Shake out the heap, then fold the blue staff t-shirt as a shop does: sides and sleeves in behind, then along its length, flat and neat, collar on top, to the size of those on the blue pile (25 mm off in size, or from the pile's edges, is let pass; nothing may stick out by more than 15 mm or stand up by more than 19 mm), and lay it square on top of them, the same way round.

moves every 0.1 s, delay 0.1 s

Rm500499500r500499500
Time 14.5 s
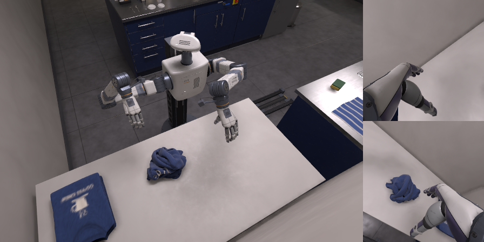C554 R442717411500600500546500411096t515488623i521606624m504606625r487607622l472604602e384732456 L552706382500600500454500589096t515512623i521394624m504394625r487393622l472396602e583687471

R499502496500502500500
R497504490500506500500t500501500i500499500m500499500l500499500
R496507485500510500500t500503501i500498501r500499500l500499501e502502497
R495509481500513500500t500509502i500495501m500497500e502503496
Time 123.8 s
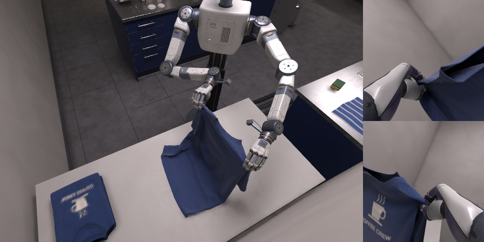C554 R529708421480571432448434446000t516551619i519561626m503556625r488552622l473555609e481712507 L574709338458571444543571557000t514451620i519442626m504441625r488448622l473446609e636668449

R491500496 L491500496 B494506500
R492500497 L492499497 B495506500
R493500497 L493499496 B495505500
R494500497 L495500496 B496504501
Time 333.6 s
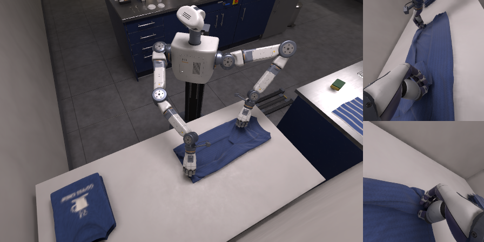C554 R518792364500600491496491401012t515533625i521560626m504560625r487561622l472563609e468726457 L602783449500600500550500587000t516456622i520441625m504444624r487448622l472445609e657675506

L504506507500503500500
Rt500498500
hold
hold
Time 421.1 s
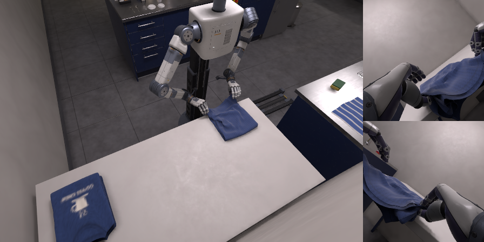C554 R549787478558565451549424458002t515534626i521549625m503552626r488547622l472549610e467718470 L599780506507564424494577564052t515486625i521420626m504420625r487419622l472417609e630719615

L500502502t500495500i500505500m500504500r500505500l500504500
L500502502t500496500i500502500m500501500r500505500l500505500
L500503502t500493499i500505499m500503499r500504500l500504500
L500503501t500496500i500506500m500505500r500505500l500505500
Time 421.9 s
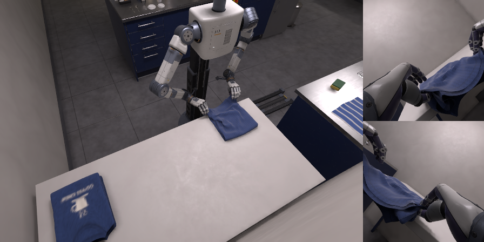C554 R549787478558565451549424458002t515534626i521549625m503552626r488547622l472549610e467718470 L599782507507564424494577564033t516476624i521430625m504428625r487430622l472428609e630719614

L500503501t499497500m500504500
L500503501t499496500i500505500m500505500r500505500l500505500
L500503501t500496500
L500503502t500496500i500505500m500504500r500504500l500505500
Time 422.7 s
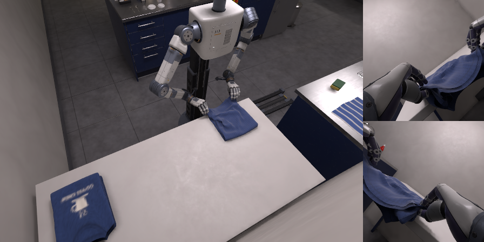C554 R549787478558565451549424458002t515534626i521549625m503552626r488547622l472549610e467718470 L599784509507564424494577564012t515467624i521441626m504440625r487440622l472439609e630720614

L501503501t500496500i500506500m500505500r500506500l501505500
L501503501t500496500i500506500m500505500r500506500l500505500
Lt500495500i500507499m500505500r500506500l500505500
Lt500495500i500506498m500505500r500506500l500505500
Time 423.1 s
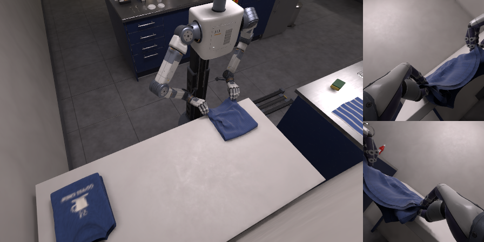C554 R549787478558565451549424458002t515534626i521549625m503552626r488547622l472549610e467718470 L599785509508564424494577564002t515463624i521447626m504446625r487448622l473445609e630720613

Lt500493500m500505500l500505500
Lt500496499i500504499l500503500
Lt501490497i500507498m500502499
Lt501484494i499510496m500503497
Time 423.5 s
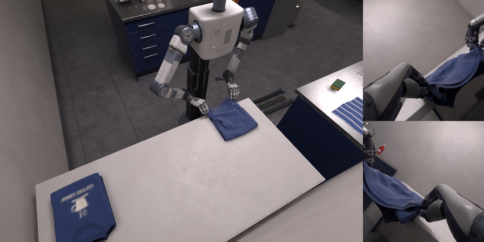C554 R549787478558565451549424458002t515534626i521549625m503552626r488547622l472549610e467718470 L599785509508564424494577564000t515462626i521448626m504450626r487453622l472451610e630720613

Lt502480493i498511496m500504497
hold
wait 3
R501494499 L501494499e498497505
R501487498 L503488498
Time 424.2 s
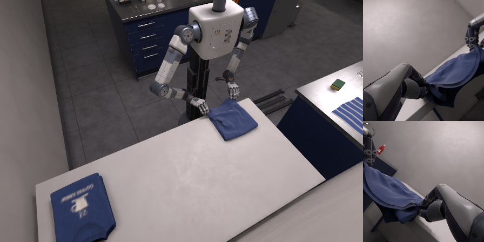C554 R549787478558565451549424458002t515534626i521549625m503552626r488547622l472549610e467718470 L599785509508564424494577564000t514462625i520448626m504450625r487453622l472451609e630720613

R502483497 L504483497
R502481497 L505481497
R503480496 L505479496500500501500
R503478496 L505479495
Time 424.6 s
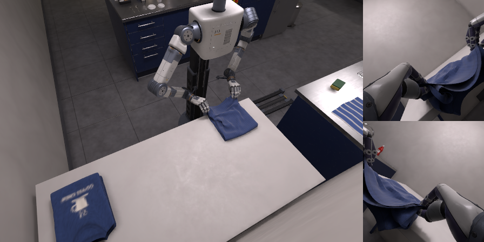C554 R550781477558565451549424458002t515534626i521549625m503551626r488547622l472549610e464715468 L601779508508564424494577564000t514462625i520448626m504450625r487453622l472451609e631718616

R504477495 L506477494
R504476494 L507476493
R504475493e494486491 L507475492501500501500e499491509
R505473492501500500500 L507474490503499501500e495492510
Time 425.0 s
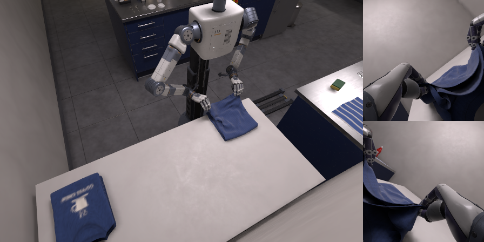C554 R551772475558565451549424458002t515534626i521549625m503551626r488547622l472549610e460711466 L603770506507564424494576564000t514462625i520448626m504450625r487453622l472451609e633714619

R506473491503500501500 L507473489504499502500e493492511
R507472490504500502500 L508472487504500502500e491493510
R508471488504500502500 L509471486504500502500e482495511
R508471488505500502500 L509472486505500502500
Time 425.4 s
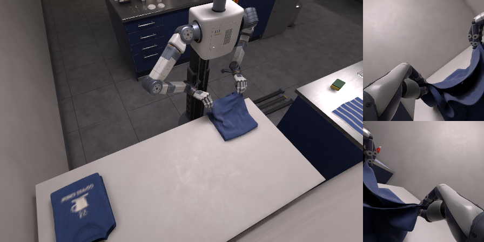C554 R553762472557567452550426456002t515534626i521549625m503551626r488547622l472549610e458704462 L606761502506568427492573567000t514462625i520448626m504450625r487453622l472451609e630711623

R507477489504500502500t502522493 L507477488504500502500
R505483491503500501500 L506483491503500502500e459504506
R504486492502500501500 L505485492e463505502
R505487493502500501500 L505485491e495504497
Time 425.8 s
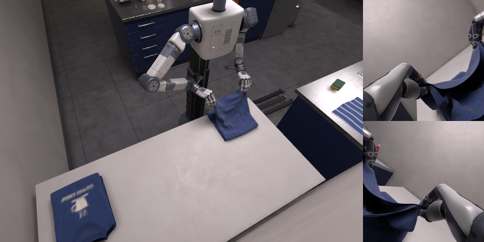C554 R557751468555572457552430451002t515534626i521549625m503551626r488547622l472549610e455698459 L609751497504573431489569572000t514462625i520448626m504450625r487453622l472451609e617711626

R507484491503500501500 L507482487502500501500e547504487
R509479486504500502500 L510481484505500503500e579503475
R512475481506500503500 L513479481507500504500
R512475479507500504500 L513478479508500503500
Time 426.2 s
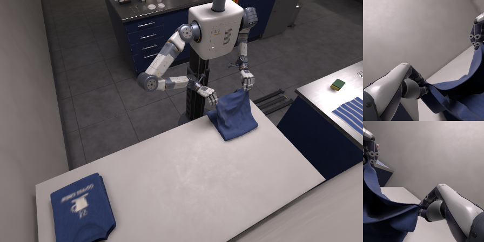C554 R559745464553574460554433448002t515534626i521549625m503551626r488547622l472549610e454694457 L612743492502575433488566574000t514462625i520448626m504450625r487453622l472451609e629713621

R511475478507500503500 L512476477508500503500
R511475477507500503500 L511477476508500504500
R512476476508500504500e504477485 L513479474507500504500
R514478475508500504500e505476484 L515480472507500504500
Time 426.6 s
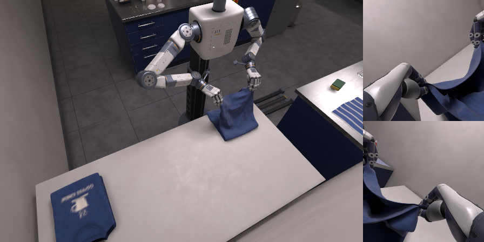C554 R564735456549581467557442442002t515534626i521549625m503551626r488547622l472549610e453686453 L617735483498581442485557580000t514462625i520448626m504450625r487453622l472451609e653714605

R515481474507500504500 L515481473508500504500
R514483474507500503500 L514483474508500504500
R512486474507500503500 L513487475507500503500
R512489474507500503500 L513489474506500503500
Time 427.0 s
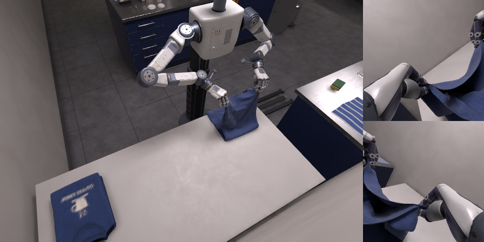C554 R570727446545586476560451437002t515534626i521549625m503551626r488547622l472549610e456677448 L623727473494587450482548586000t514462625i520449626m504450625r487453622l472451609e665713588

R512492475506500503500 L512491474505500503500
R512493476505500503500e512486489 L513494475505500503500
R512494476505500502500e512485489 L513495475505500503500
R512494476504500502500 L513494476505500502500
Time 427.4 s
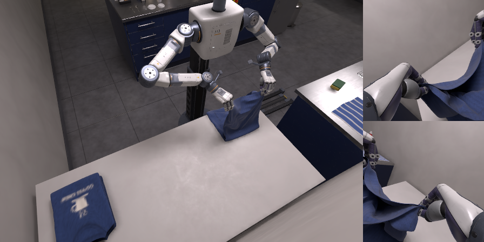C554 R575724436541590484562459433002t515534626i521549625m503551626r488547622l472549610e460672443 L628724463490590457480540589000t514462625i520449626m504450625r487453622l472451609e670712575

R511495477504500502500 L511494477504500502500e507494474
R510495478504500502500 L511496478504500502500
R510497479504500502500 L511497479503500502500
R510498481503500502500 L510498480503500502500
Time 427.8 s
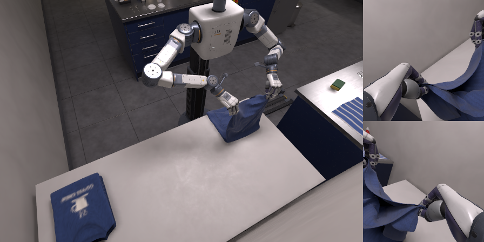C554 R579722427538592489563465431002t515534626i521549625m503551626r488547622l472549610e464667440 L633722454487592463479534592000t514462625i520449626m504450625r487453622l472451609e673710564

R509498482503500502500 L509499482503500502500
R508499484503500501500 L508499483503500501500
R505499488 L506499488
hold
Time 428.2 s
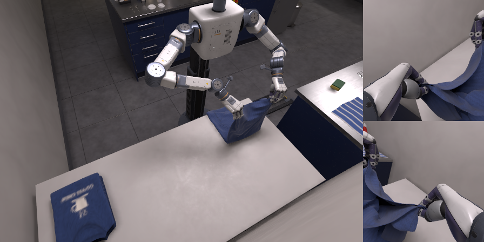C554 R583721420536593494564470429002t515534626i521549625m503551626r488547622l472549610e469664437 L637722446484593467478529593000t514462625i520449626m504450625r487453622l472451609e674709557

R500499499
L500500501
hold
hold
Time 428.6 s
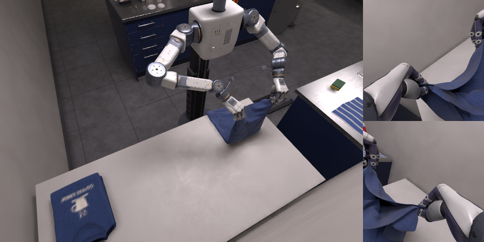C554 R584721418536593494564471429002t515534626i521549625m503551626r488547622l472549610e470663437 L638722445485593468478529593000t514462625i520449626m504450625r487453622l472451609e674709555

hold
hold
hold
hold
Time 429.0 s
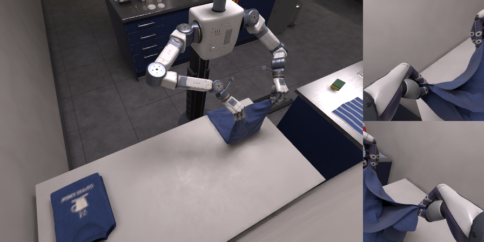C554 R584721418536593494564471429002t515534626i521549625m503551626r488547622l472549610e470664437 L638722445485593468478529593000t514462625i520449626m504450625r487453622l472451609e674709555

R500500500501500501500
hold
R500500499500500500500
R500500500
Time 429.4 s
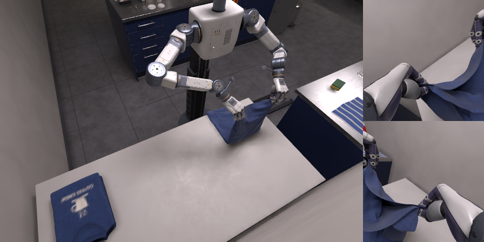C554 R584721418535593495564472429002t515534626i521549625m503551626r488547622l472549610e470663436 L638722445485593468478529593000t514462625i520449626m504450625r487453622l472451609e674709556

hold
hold
hold
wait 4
R497501505499500500500 L497501506499500500500
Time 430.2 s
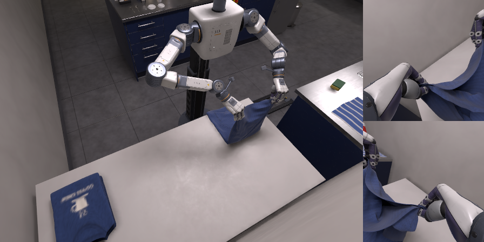C554 R584721418536593494564471429002t515534626i521549625m503551626r488547622l472549610e470663437 L638722445485593468478529593000t514462625i520449626m504450625r487453622l472451609e674709556

R494503511497500499500 L495502512498500499500
R491504516496500498500e491507506 L493503517497500498500
R491505518496500498500 L492503518496500498500
R490506519496500498500 L491505519495500498500
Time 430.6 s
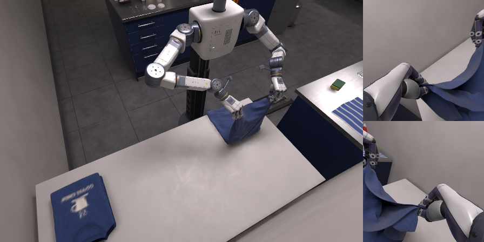C554 R582722422537593491564468430002t515534626i521549625m503551626r488547622l472549610e467665438 L636723449486593466479531593000t514462625i520449626m504450625r487453622l472451609e674710560

R490508520496500498500 L490506520495500498500
R489508521495500498500 L489507521495500498500
R489509522495500498500 L489508522495500497500
R488510523495500497500 L489510523495500497500
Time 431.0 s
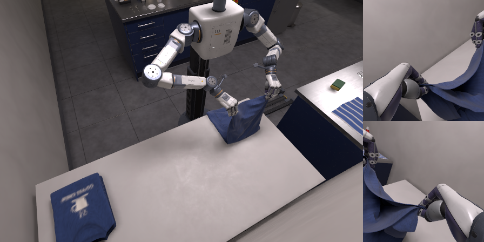C554 R578725429539591485563462432002t515534626i521549625m503551626r488547622l472549610e463670441 L632725456489591459480538590000t514462625i520449626m504450625r487453622l472451609e672711569

R488511523494500497500 L489511524495500497500
R488513524494500497500e491515510 L488512525494500498500
R488514524494500497500e494515510 L487513525494500497500
R488516525494500497500e493516511 L487515525494500497500
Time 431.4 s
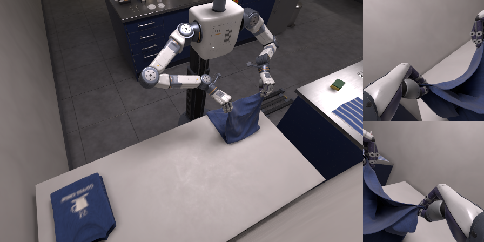C554 R573728437543588479561455435002t515534626i521549625m503551626r488547622l472549610e459677445 L628728465492588453481545588000t514462625i520449626m504450625r487453622l472451609e667713581

R488517526494500497500 L487517525494500497500
R487518526494500497500 L487519526494500497500e476502538
R487520525494500497500 L487520526494500497500
R488521524494500497500 L488521524493500497500
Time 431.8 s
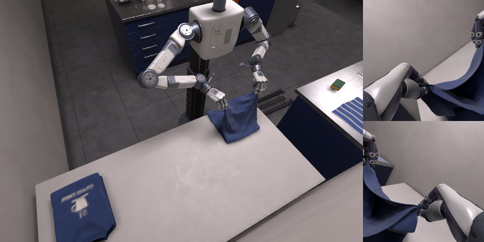C554 R568735448547584471559446440002t515534626i521550625m503551626r488547622l472549610e456684450 L622735476496584445484554583000t514462625i520449626m504450625r487453622l472451609e658715596

R489522524493500497500 L488522523493500497500
R489523523493500496500e501519510 L488524522493500496500
R489523521494500496500 L489523521493500496500
R490523519495499497500 L490523519494500497500
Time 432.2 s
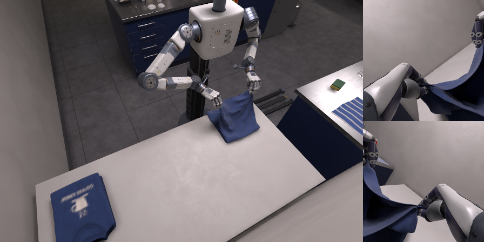C554 R563744457550578463556438445002t515534626i521550625m503551626r488547622l472549610e454692455 L617744485500578437486562577000t514461625i520448626m504450625r487453622l472451609e641716612

R492523518495499498500 L491522518495500497500
R492522516495500498500 L492523516495500497500
R492522515495500498500 L492524515496500498500e390497499
R492522514495500497500 L492524515496500498500e410495488
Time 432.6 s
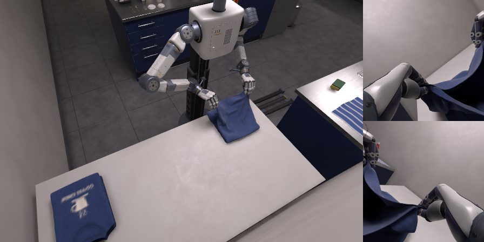C554 R559753464554573458554432450002t515534626i521550625m503552626r488547622l472549610e455698459 L614752492503573431490569572000t514461625i520448626m504450625r487453622l472451609e606717622

R493525513495500497500 L492524514495500498500e436495484
R494526513495500497500 L494526514494500497500e457497484
R495526513495500498500 L495527512494500498500e476500487
R495526512496500499500 L495526510495500498500e490503490
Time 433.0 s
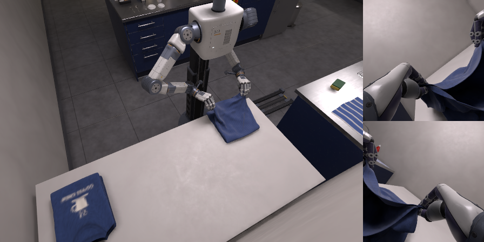C554 R556762469557568453551427455001t515534626i521550625m503552626r488547622l472549610e458705462 L611762497506568427492573568000t514461625i520448626m504450625r487453622l472451609e577715616

R496525510497500499500 L495525508e500505495
R496524508 L496524507e505505498
R496523506 L497523506e509506499
R497522505 L498522505e510506499
